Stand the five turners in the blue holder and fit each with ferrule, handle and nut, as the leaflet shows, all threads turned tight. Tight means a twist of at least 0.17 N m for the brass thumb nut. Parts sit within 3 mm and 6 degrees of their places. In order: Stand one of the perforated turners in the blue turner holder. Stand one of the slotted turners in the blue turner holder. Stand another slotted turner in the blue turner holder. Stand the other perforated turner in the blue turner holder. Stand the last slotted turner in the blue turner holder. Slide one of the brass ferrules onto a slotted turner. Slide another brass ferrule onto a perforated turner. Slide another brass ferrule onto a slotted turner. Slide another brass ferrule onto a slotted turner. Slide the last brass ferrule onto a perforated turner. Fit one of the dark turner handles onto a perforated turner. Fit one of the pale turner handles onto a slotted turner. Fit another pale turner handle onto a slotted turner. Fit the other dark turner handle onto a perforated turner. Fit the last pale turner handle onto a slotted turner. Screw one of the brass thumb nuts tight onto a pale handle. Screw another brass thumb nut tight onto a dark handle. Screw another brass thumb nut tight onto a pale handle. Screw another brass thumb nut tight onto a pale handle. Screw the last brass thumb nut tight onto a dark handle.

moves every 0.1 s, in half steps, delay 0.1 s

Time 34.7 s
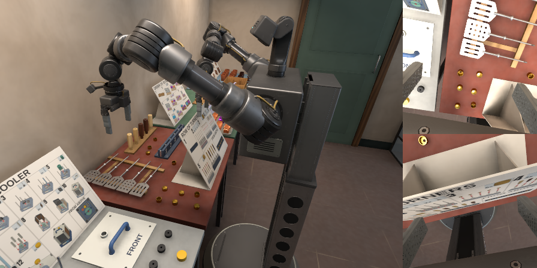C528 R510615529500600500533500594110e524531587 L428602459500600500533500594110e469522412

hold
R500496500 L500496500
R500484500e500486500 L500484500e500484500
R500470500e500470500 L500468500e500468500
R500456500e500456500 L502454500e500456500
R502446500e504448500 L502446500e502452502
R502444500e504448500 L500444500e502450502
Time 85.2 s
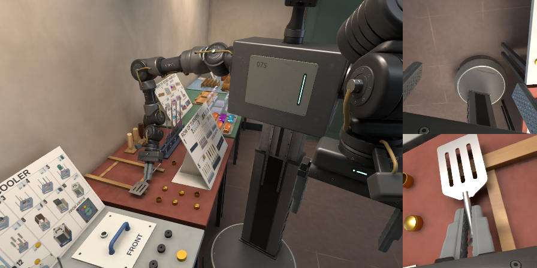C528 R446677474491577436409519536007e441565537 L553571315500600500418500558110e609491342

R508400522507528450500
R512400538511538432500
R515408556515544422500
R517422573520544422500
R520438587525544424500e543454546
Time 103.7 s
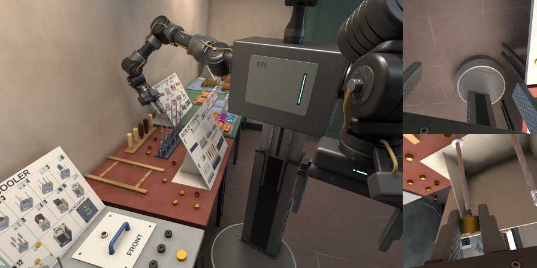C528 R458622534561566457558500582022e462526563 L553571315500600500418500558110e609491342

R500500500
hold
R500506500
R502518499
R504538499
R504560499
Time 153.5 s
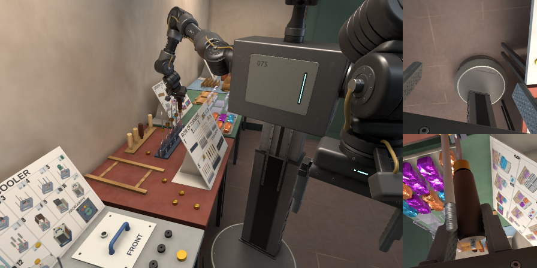C528 R478629603518579559404500529028e480515573 L553571315500600500418500558110e609491341

hold
hold
R500500500
hold
hold
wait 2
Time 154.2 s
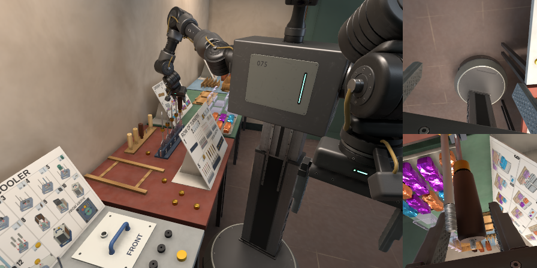C528 R478629603518579559404500529046e480515573 L553571315500600500418500558110e609491341

R500476500
R500454500
R502436499
R496436501500498500500e534450494
R466450506500494500500e519466493
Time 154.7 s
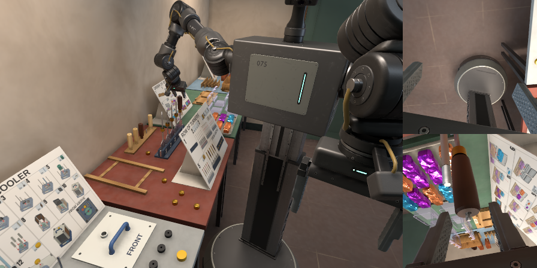C528 R478620603518579559404500529046e484509572 L553571315500600500418500558110e609491341

R430476513498488501500
R399512521497482499500
R381542524497478499500
R378562522498474501500
R384568520501472502500
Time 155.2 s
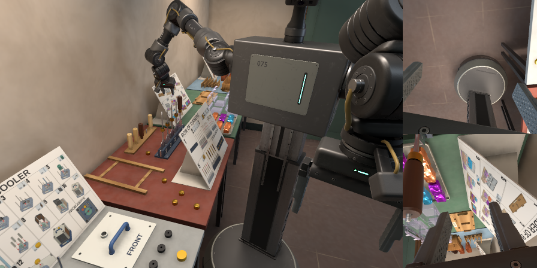C528 R457620607510580559401501516046e480509570 L553571315500600500418500558110e609491341

R392576519501472502500
R402584518501472502500
R416596515503472501500
R436602511503474501500
R459590505503482501500
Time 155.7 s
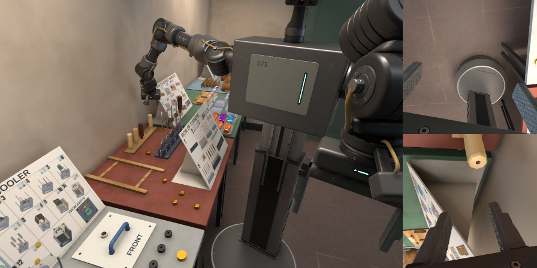C528 R432641612496580560400500493046e463527565 L553571315500600500418500558110e609491341

R479568501503490501500
R494536500
R500512500
hold
hold
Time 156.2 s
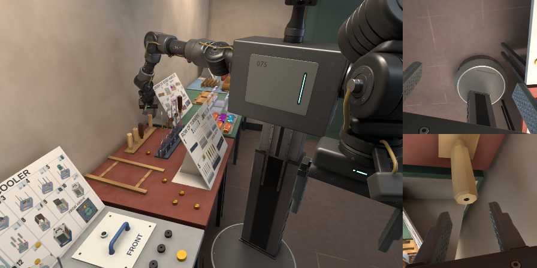C528 R428653612492579561401500487046e454540558 L553571315500600500418500558110e609491341

hold
R499512498
R499526498e480520475
R499540496e467536463
R499546498e466546460
